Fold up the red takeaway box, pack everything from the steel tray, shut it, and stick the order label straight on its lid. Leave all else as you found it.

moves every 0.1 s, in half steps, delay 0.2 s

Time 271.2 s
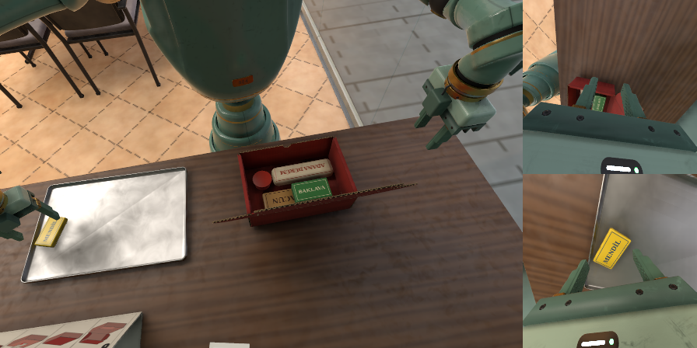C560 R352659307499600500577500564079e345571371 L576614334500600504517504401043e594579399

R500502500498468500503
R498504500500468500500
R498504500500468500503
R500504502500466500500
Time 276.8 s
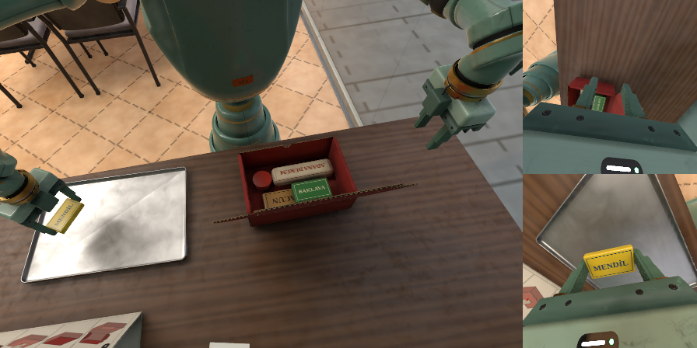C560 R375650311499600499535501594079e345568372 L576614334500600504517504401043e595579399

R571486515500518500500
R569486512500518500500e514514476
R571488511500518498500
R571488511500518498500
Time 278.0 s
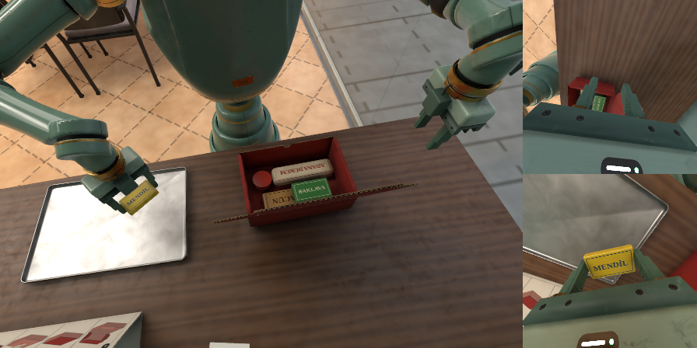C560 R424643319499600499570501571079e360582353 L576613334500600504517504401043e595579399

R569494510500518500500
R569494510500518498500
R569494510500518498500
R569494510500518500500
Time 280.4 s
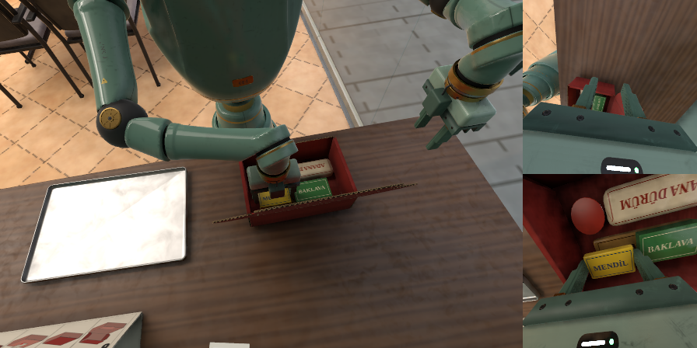C560 R499662323500600500598500517079e429600337 L576614334500600504517504401043e595579399

R498514500500500500500
R498504502
hold
hold
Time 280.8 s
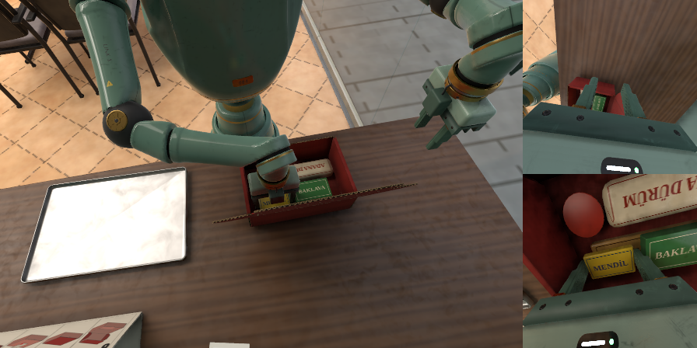C560 R499665323500600499598500517079e429601338 L576614334500600504517504401043e595579399

R500500500
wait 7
R500500500500500500506
hold
hold
R500498502
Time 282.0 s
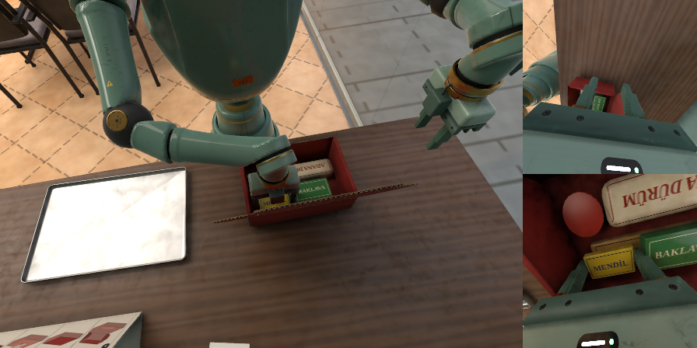C560 R499666323500600500598500517085e429601338 L576614334500600504517504401043e595579399

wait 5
R497498504
R497494506e499492504 L500500500e496498501
R497486504e501484504 Le493496503
R500478502e503476505 L498500502e491496505
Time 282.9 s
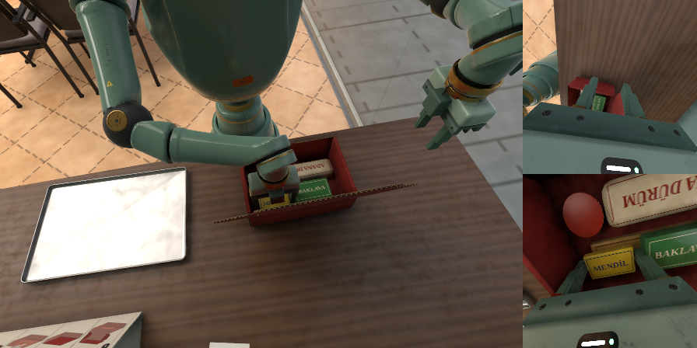C560 R499665323500600500598500517085e429601338 L576614334500600504517504401043e595579399

R500474502e503472507 L498502502e491496505
R500468500e503466507 Le489492506
R500464500e503464509 Le487490506
R500462502e503460509 L500500502e487488508
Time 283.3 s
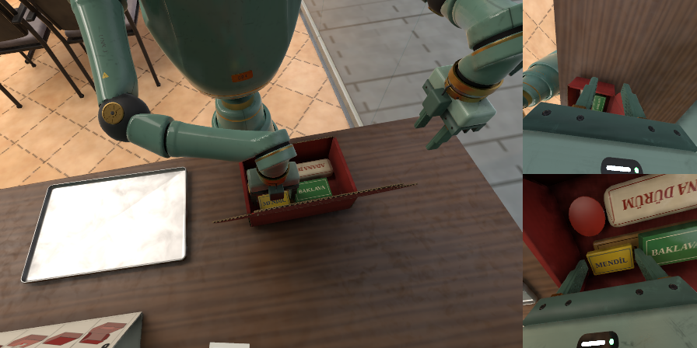C560 R499660324500600500598500517085e429595339 L576614334500600504517504401043e592577400

R498460500e503458509 Le485488508
R498458500e503458509 Le485486508
R500458502e503456509 Le485484508
R500458502e503456509 Le485484508
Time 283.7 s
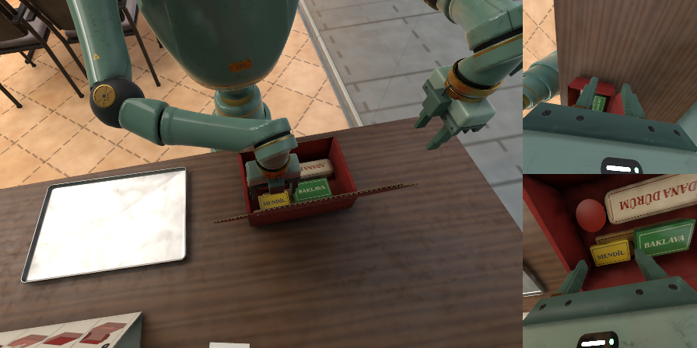C560 R499652323500600500598500517085e430585341 L576614334500600504517504402043e589574401

R500458500e503458509 Le485484508
R500460500e503460509 Le485482506
R500462502e503462509 Le485482506
R500466502e503466507 Le487484506
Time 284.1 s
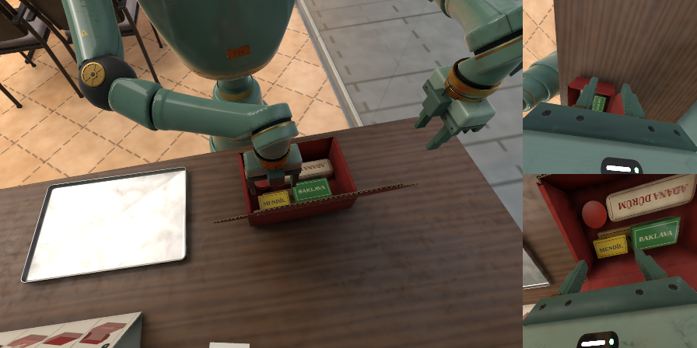C560 R499644324500600500598500517085e430578343 L576614334500600504517504402043e586571402

R498470500e501472504 Le491486505
R498476500e501478504 L500498502e493488503
R500480500e501484504 L500496500e493488503
R500486502
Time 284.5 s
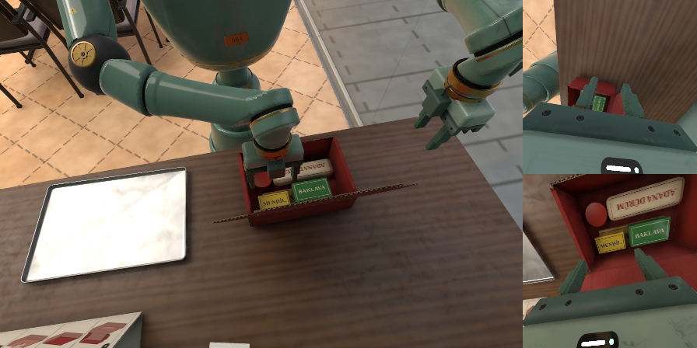C560 R499636324500600500598500517085e431570344 L576614334500600504517504401043e583567403

hold
hold
hold
hold
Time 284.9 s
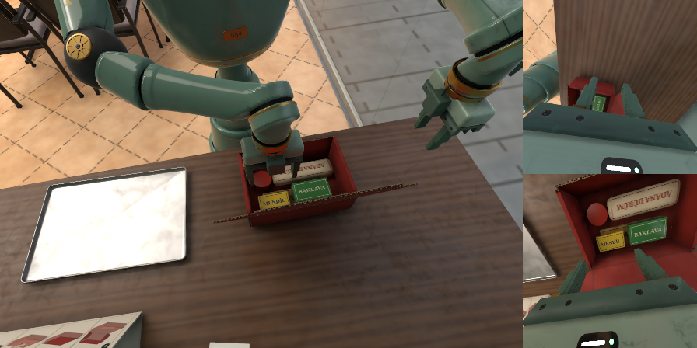C560 R499634324500600500598500517085e430569344 L576614334500600504517504401043e583566403

hold
R494492501500496500500 L498496500
R488488502500490502497 L496494497498500500500
R481484503498484502507 L493490495498500502500
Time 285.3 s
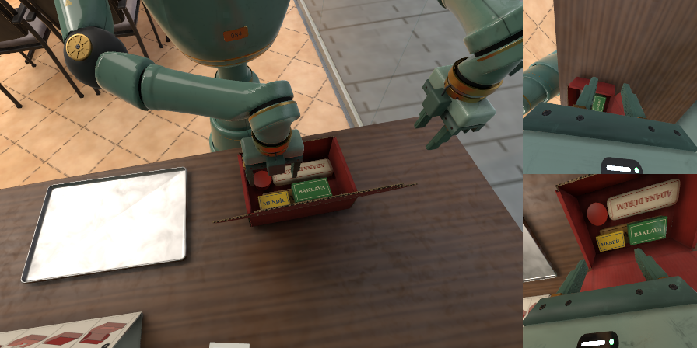C560 R498633324500600500598500519085e430569344 L576614334500600504517504401043e583566403

R477480505498478500500 L493488493496500501500
R473476502498474500497 L491488491496500501500
R471474502498472502500 L491488491495500503500
R470474500498470502500 L490486488495500503500
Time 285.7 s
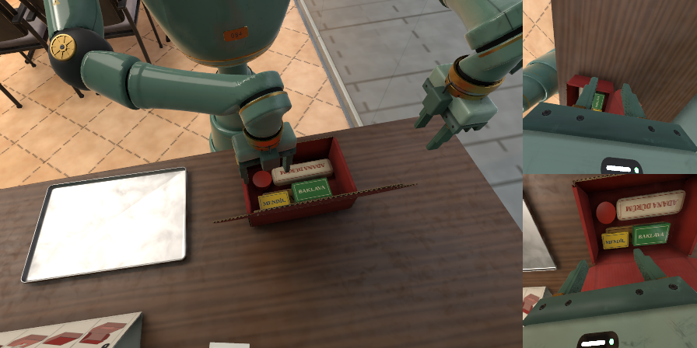C560 R494629324500600498594501533079e424567342 L575612332499600502517502401043e583566403

R472474498498470502497 L492486487493500503500
R472474498498470502500 L490488486
R474476498498470502497 L490490488496500501500
R476478496498468500500 L490492488493500503500
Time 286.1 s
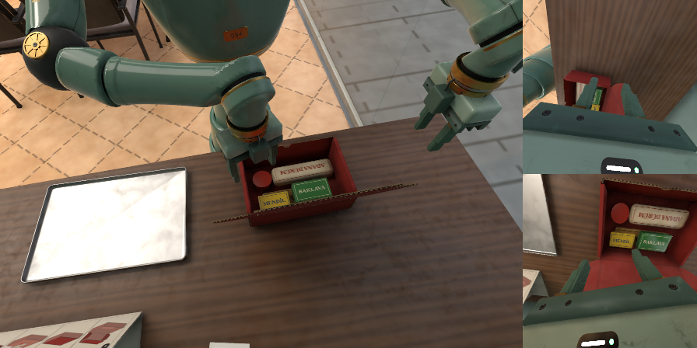C560 R488624324500600495584503554076e417565340 L573609329497600498517499401043e582565401

R477478494498470500497 L492492489
R477478494498470502500 L490492488495500503500
R479478495497470504497 L490492488493500503500
R481476493497470506500 L492494489
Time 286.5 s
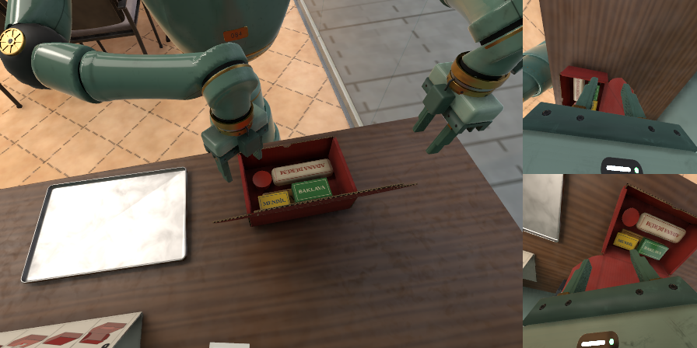C560 R483619322501600494569504572070e411563339 L571607326495600494517495402043e581565400

R481476491497470508497 L492494487496500501500
R480476487499472508500 L490496486493500503500
R480476485499472508497 L490498488
R482478483499472510500 L490500488496500501500
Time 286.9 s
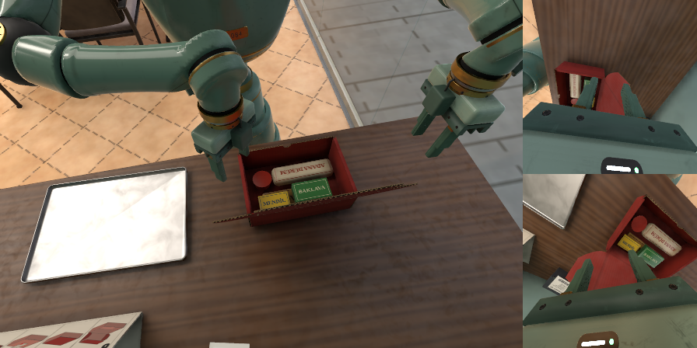C560 R479615321498600491554508584064e409561338 L569606324493599491517492402043e580565400

R483478481499470510497 L490500486495500503500
R483478479497470510500 L490500486495500503500
R485480478497472510497 L490498486496500501500
R487482476499472510500 L492500487496500501500
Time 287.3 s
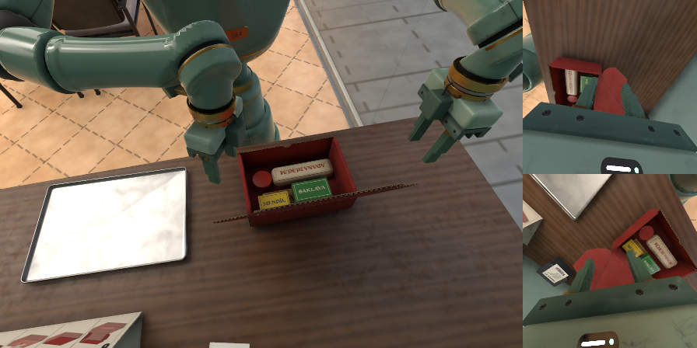C560 R475609316493599489530513594058e408556337 L567607320491599488517489402043e579566398

R491484476499470508500 L492500487495500503500
R495488477497470508500 L492500487
R499492478497472506497 L490500486498500502500
R504496474499476496500 L490502484496500501500
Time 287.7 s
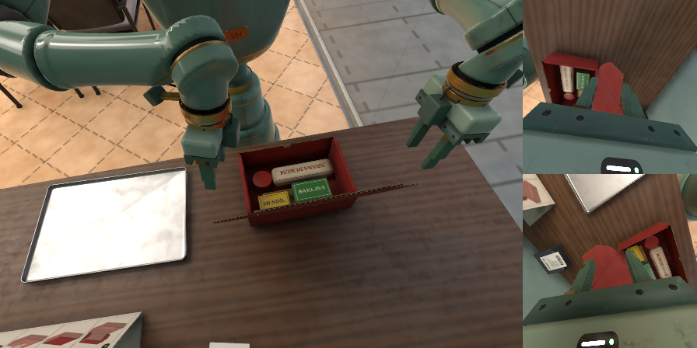C560 R473606310490598485508515599055e408554336 L565607317489598485517487402043e577566397

R506500471498480484497 L490502484495500503500
R507502467500482476500e477530517 L490504486495500503500
R508504463500482476497 L490504486496502501500
R509508465499482478500 L492504487496502501500
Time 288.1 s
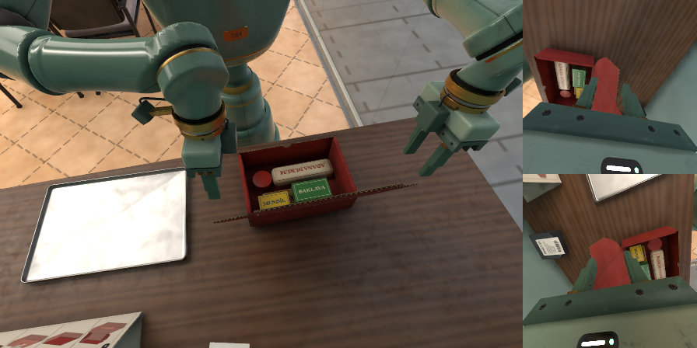C560 R474606304502599484493516598049e406558338 L563608314487598482517485403043e575566395

R509510467499486480500 L494504489
R508508473498490484500 L495502491498500502500
R507506483499492490500 L497502493
R503502492 L498500498
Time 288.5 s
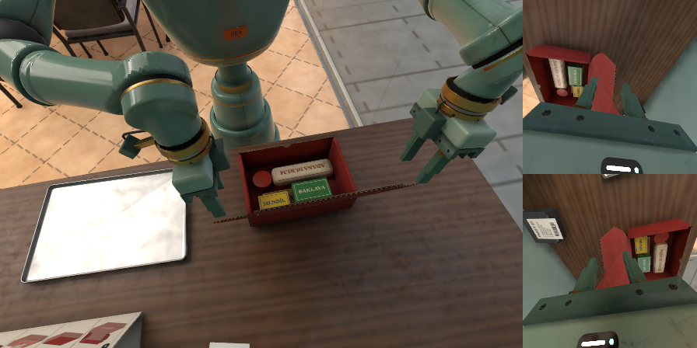C560 R476608297516598485485517597046e404561340 L562609311486597481517483403043e573566394

R500500498500500498503
hold
R500498502498500500497
hold
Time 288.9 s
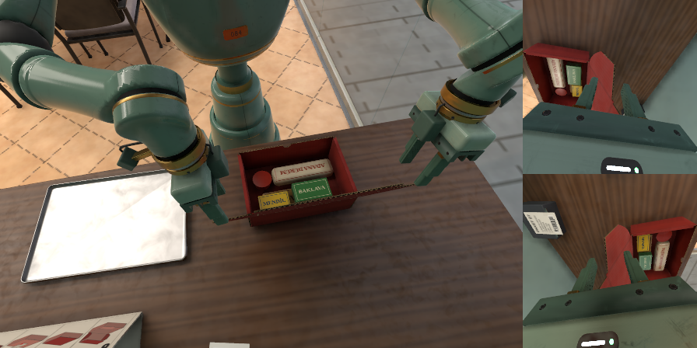C560 R477608296520597486483517597049e404562340 L561609311486597480517483403043e572565393

R500500502500500500500
R500500500
hold
hold
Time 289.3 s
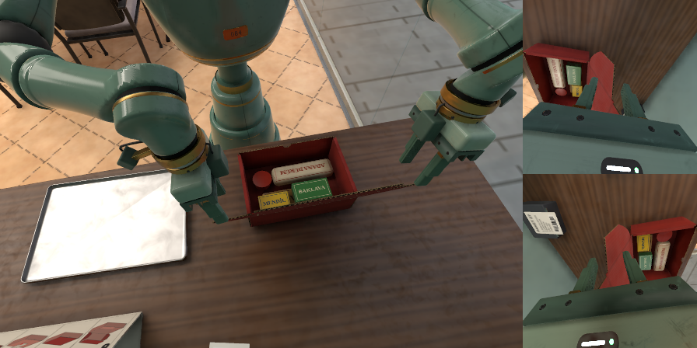C560 R477608296520597486483518597046e404562340 L561609311486597480517483403043e572566393

R500498502500500500503
hold
R500498502500500500497
R500498502 L500498502
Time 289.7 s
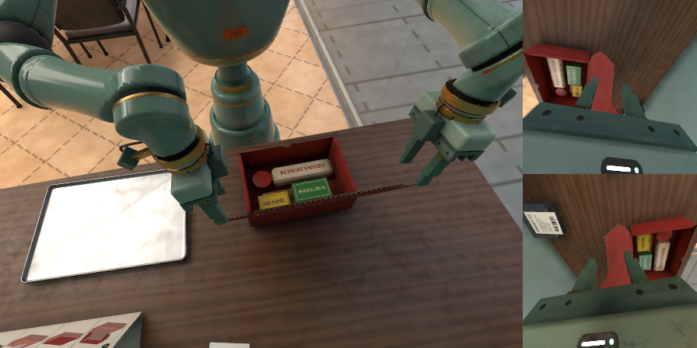C560 R477608296520597486483518597049e404562340 L561609311486597480517483403043e572566393

hold
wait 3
R500498502500500500503
hold
R500500502500500500497
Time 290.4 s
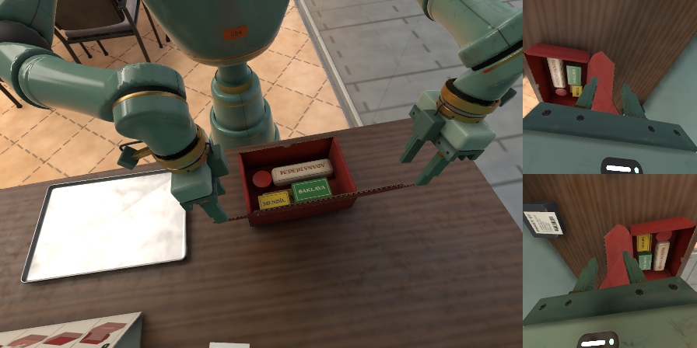C560 R477608296520597486483518597046e404562340 L561609311486597480517483403043e573566393

R500500500
R500504500 L498502500
R500510498 L496510497
R503520496 L495520495
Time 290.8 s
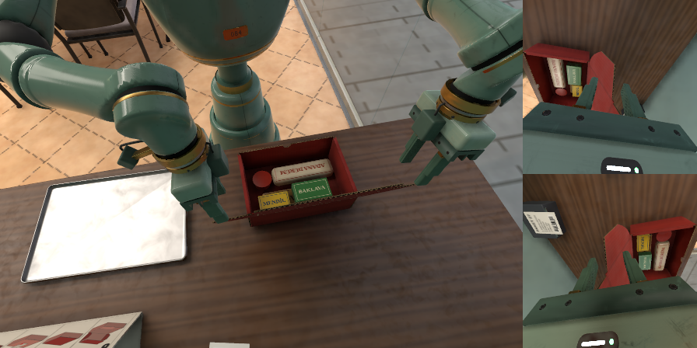C560 R477608296520597486483518597046e404562340 L561609311486597480517483403043e572566393

R503528494 L495528493
R505534495500500500503 L495530493
R505536495 L493532493
R503532496 L495530495
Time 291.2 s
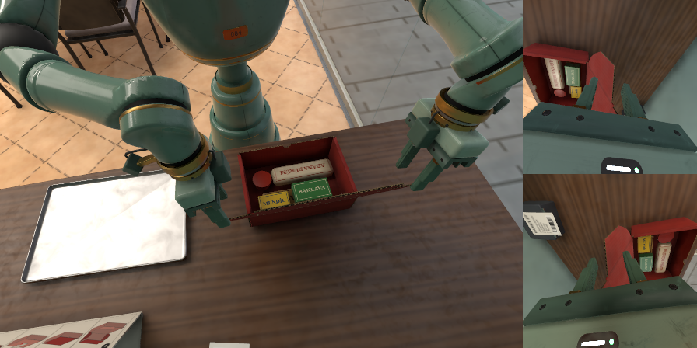C560 R477613295520597486483517597046e406565341 L560614309486597480517483403043e570567392

R502526498 L494524497
R504516501498500498503 L498516502
R504508503500500500503 L497508504
R502500510500500500497 L498500512498500500497
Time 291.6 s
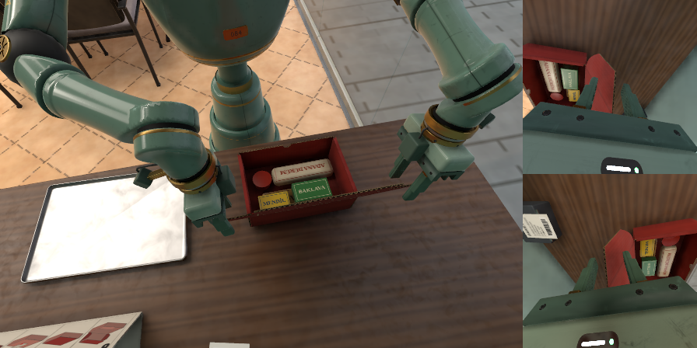C560 R478620294520597486483517597046e407567342 L559620308486597480517483403043e568568392

R499496522 L497494522
R495494532500500500497 L495492532
R495490536 L492492537502500502497
R495492534500500500497 L492496537
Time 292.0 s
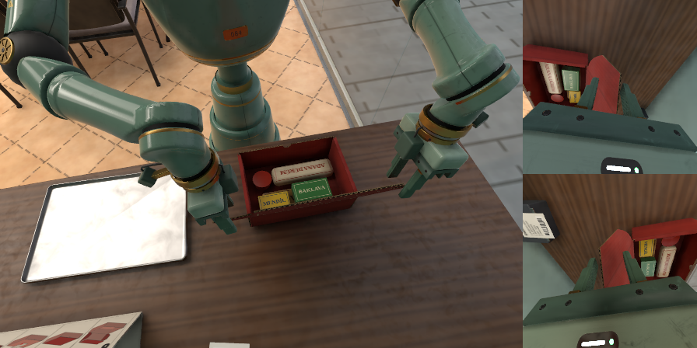C560 R478620297520597486483518597043e405568343 L559620311486597479517481403040e571571396

R495496534 L495498534502500500497
R493498531500500500497 L496498530500500500500
R493500531 L495500532500500500497
R495500532502500500497 L496500530
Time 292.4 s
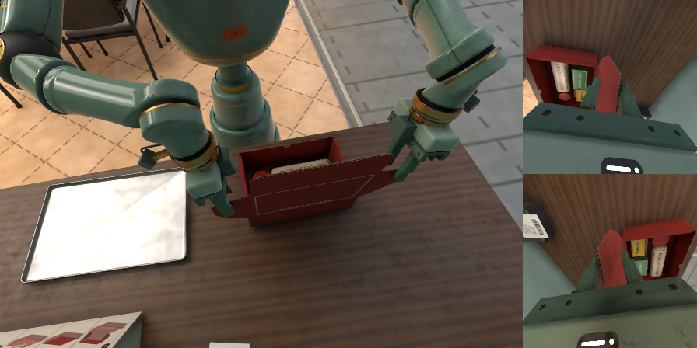C560 R477619303520597486483518597040e402569344 L558619318486597480517482403034e574573401

R496500528 L496502528502500500497
R495500521500500500497 L497502522
R496500516 L498502516500500500497
R499500510500500500497 L499500510
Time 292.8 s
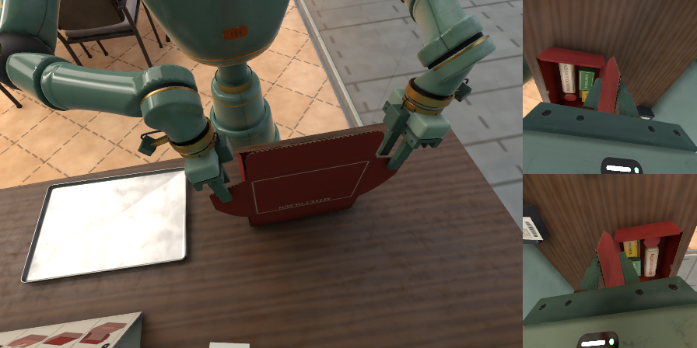C560 R476619310520597486483518597031e398570345 L556619325486597480517482403029e578575407

R499500504 L499498504500500500497
R500500502500500500497
L500498500500500500497
R500500500500500500497
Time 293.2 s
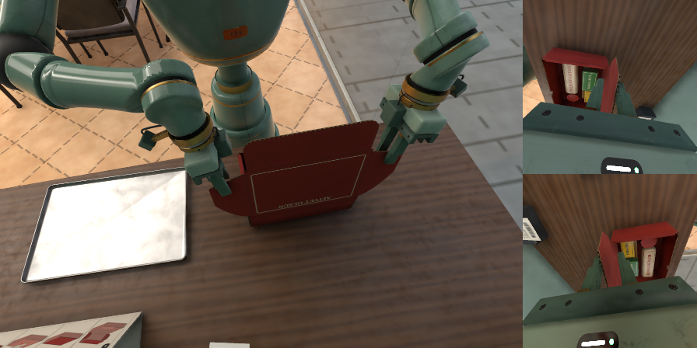C560 R476619312520597486483518597025e397570345 L556619326486597480517482403023e578575408

R500498500 L498498502500500500497
R500498500500500500497
L500500502500502502497
R500500502500500500497
